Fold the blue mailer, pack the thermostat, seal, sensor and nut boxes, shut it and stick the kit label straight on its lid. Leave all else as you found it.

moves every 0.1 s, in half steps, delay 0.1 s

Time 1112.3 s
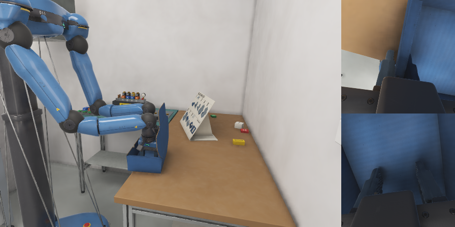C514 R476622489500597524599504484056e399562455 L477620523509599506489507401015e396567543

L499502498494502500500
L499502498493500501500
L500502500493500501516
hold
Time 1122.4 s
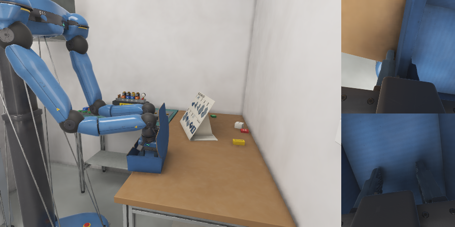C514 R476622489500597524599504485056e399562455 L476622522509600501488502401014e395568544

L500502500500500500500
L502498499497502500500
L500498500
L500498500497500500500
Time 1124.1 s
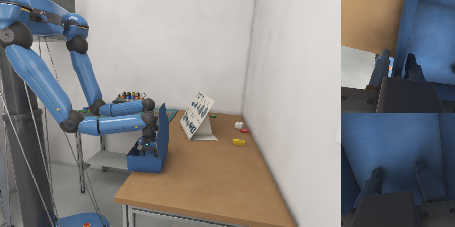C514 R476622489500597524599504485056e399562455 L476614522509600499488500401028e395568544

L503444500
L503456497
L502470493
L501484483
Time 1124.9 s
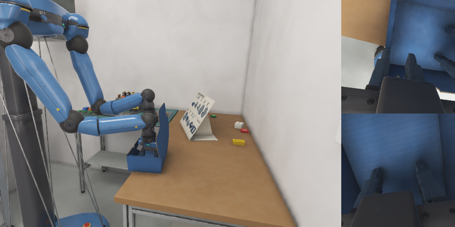C514 R476622489500597524599504485056e399562455 L476602517508600499488500401028e398566542

L503516500
L503514503
L501514504
hold
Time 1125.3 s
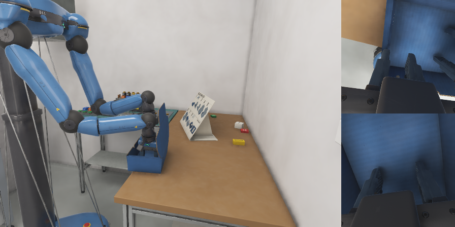C514 R476622489500597524599504485057e399562455 L476604516509600499488500401028e398566542

hold
R497508503 L498492501
R500506503 L499470498500500500504
R504506502 L516444500498496491500
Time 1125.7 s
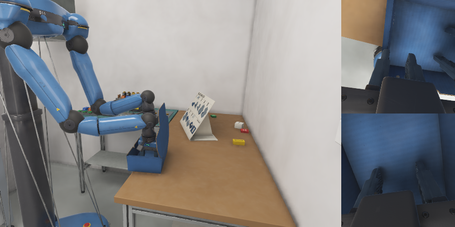C514 R476622489500597524599504485056e399562455 L475603516508600499488500401028e398567542

R510506502 L532426504495492485507
R518506500 L541428517494486484500
R529508496 L543438529494478484500
R540508494 L540452540495474485500
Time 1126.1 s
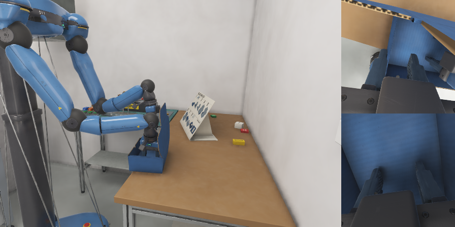C514 R479622489499597524599505485056e402561455 L482588519519598497496497400035e402565541

R546508495 L535462544497472490504
R546508495 L527472550496472493500
R544508496 L521478555496472493500
R539508496 L520480560496470493500
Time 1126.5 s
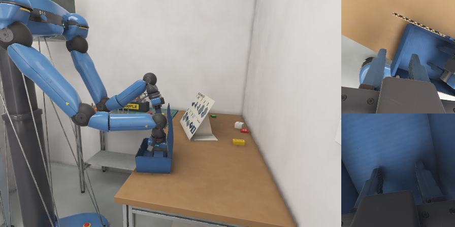C514 R488622488499597525599505485056e411555456 L488580529527596498517493402039e405564544

R533508495 L518482561498470494504
R527508498 L517486559498470494500
R516504500 L514488559496470495500
R501488502 L511488556496470495500
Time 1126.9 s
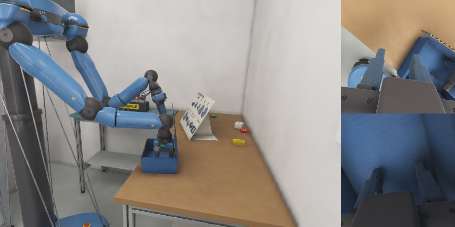C514 R495622487499597524599505485056e419549457 L491576542532595503539489409043e406564547

R489464502 L510488557496470495500
R481432503500500497500 L504488560496470495500
R479412503499500493500 L500486561499470496504
R476406502499500490500 L497486561499470496500
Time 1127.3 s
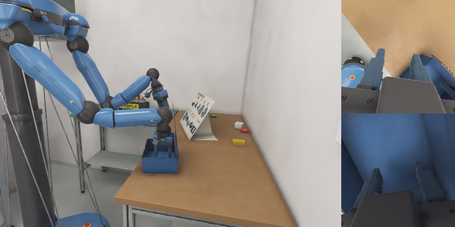C514 R493612488500597524599504484056e415552456 L494573556534594507559485421043e408563551

R475412498500500487500 L497488558496472495505
R463434476497498484500 L497492558496472495500
R453458451494498484500 L494492558497470497506
R451482428492498488500 L490494559497470497500
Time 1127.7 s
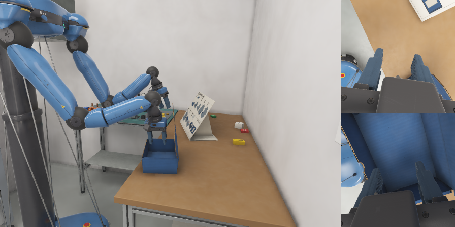C514 R485595484511597522599492485056e406559455 L493571569535593512574481436049e408563555

R454498416492498491500 L487496559496470495500
R459508409492496494500 L486496560496470495500
R464512407490496495500 L487494561497470497500
R470514410490498498500 L486492560497470497500
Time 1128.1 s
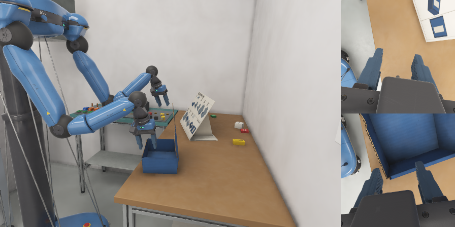C514 R476595465517597517598484488056e393566449 L490570582534592518587477456049e407563559

R474514412489498499504 L484492558497470497503
R477514406489498502500 L483494557499470496500
R480514401488500505507 L480496557498470494504
R480514401490500506500 L477498556496470495500
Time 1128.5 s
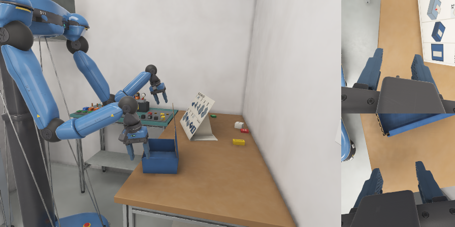C514 R470598445517598510598484491060e386568444 L487568595532592523594473477050e407562563

R479512405491500505504 L476498558497470497500
R477512409491500505500 L476496558499470496500
R473512407492500507503 L473496558498470494500
R463514408494500508500 L469498556496470495500
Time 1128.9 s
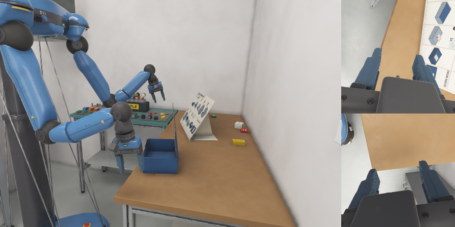C514 R465601424513599504599487492071e384568439 L481568608529591528595470500053e406562567

R455516412495500507503 L467500557497470497506
R450516414497500508500 L466498556499470496500
R448516415497500508500 L465498554499470496503
R448520418498500510500 L466498553499470496500
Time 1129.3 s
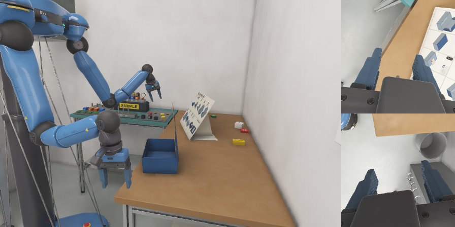C514 R455605404507600501599493492073e382569435 L474568621525591532591467523054e404563571

R448524424499500511505 L468498552499472496500
R443524428501500510500 L464498550498472494500
R439524429502500509500 L464498547498470494500
R447520445502500509500 L469498537499476496500
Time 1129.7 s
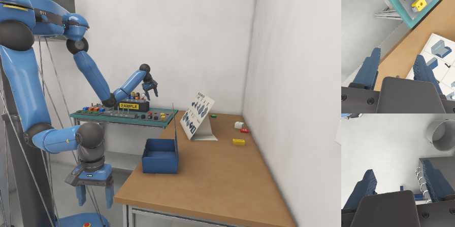C514 R443610387500600502600500492078e379569431 L466567632521591536583464543056e402562575

R464514465502502506500 L477500525500484497500
R482506482 L488500513500492500500
R495500494498500501504 L497500505500496500504
hold
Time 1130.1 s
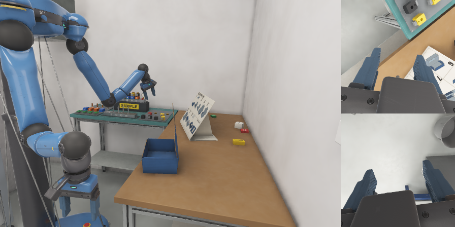C514 R436613380497600504600504491078e378569429 L462567637519591537577463552056e401562577

R501500502
hold
R500500500500500500504 L499498498501502502497
hold
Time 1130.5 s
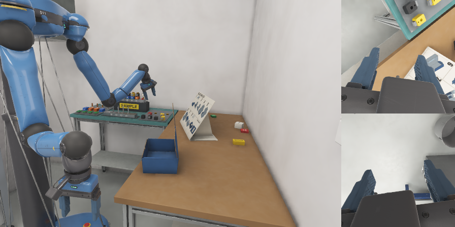C514 R436613380496600503600504492083e378569429 L462567637519591538577463552060e401562577

R500498500500500500497 L502500499500500500500
hold
hold
R500500500
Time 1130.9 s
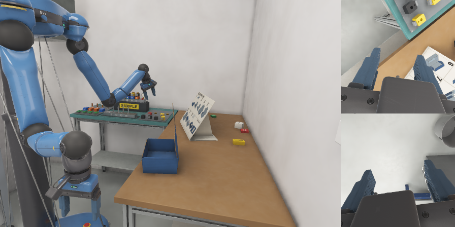C514 R436613380496600503600504492083e378569429 L463567637519591538577463552057e401562577

hold
hold
L497498500
hold
L498498501
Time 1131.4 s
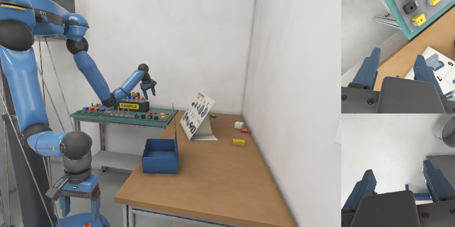C514 R436613380496600503600504492080e378569429 L462567637519591538577463552057e401562577

hold
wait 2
R500490500e500490500 L499490498e500490500
R500476500e500476500 L499474498e500476500
R500460500e500464500 L500460500e501462502
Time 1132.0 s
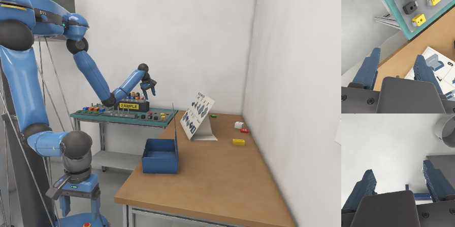C514 R436612380496600503600504492080e378568429 L462566637518591538577463552057e401562577

R498450501e500458500 L500450500e504456505
R498450501e502458499 L500450500e504456505
R500456500e502460499 L500456500e501458502
R500460500e500460500 L500462500e500460500
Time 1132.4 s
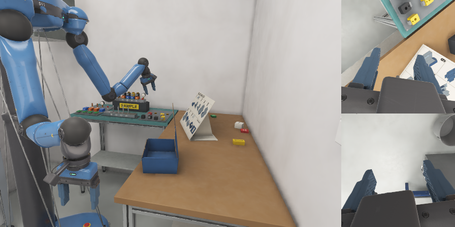C514 R436602380496600503600504492080e378559429 L462556637519591538577463552057e402553577

R500462500e500460500 L499464498e499460498
R500464500e498460501 L497464500e497462500
R499472498e498460501 L498470501e495464497
L500486500
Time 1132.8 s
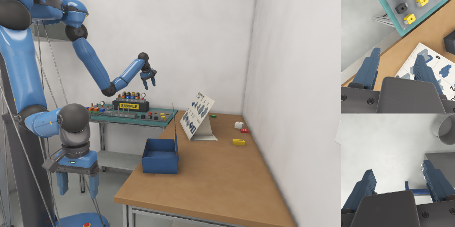C514 R436593380496600503600504492080e378550429 L462547637519591538577463552057e401544577

R498498501
hold
hold
hold
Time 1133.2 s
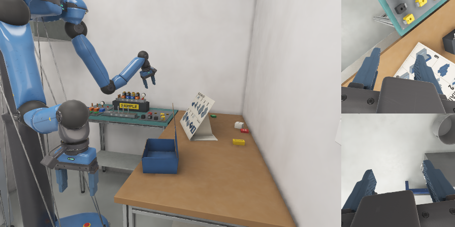C514 R436592380496600503600504492080e378548429 L462546637519591538577463552057e401541577

hold
B502503495
B506509486
B512515475
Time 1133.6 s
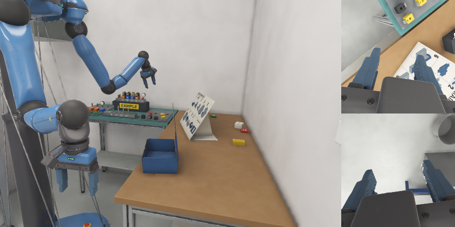C514 R435592380496600503600504491080e378548429 L463546636519591538577463551057e402541577

B517521464
B521527454
B525532446
B529535439
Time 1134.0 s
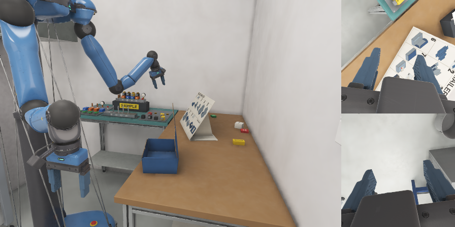C514 R430592379497600504598504481080e378548434 L485545631523591536582462543057e417541578

B532539432
B534541427
B536543424
B537544424
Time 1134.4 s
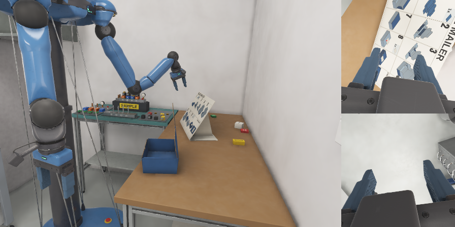C514 R419591380497600504592504461080e380548444 L524546615530591530589463525057e448541577

B537544423
R502500499 B536543424
B534541428
B532538433
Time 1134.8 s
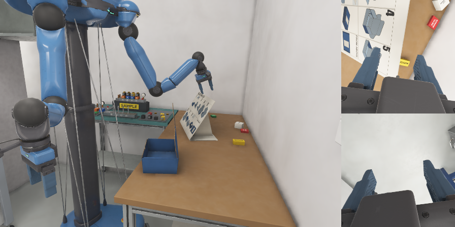C514 R408591382498600505580504441080e384548454 L566546587536591522593463503057e482541567

L496496498 B528534439
B524530447
B520526455
B516521465
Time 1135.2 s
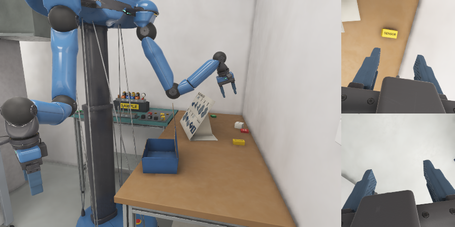C514 R399592386499600505568504426080e389548461 L592546557539591515592463486057e506541554

B511515476
B506508487
hold
hold
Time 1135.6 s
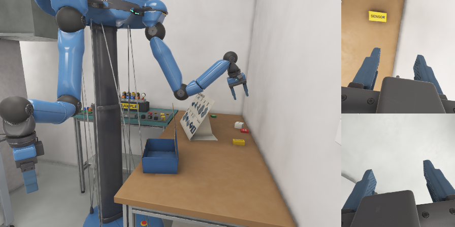C514 R396591388499600505562504421080e392548464 L602546543540591512590463479057e516541547

hold
hold
hold
hold
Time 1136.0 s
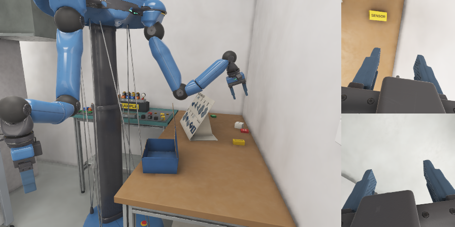C514 R395592388500600505561504421080e392548464 L601545543541591512590462478057e516541547

L506512500503506503500
L505520503505512506500
L508530506508516506500
L511540506511522509500
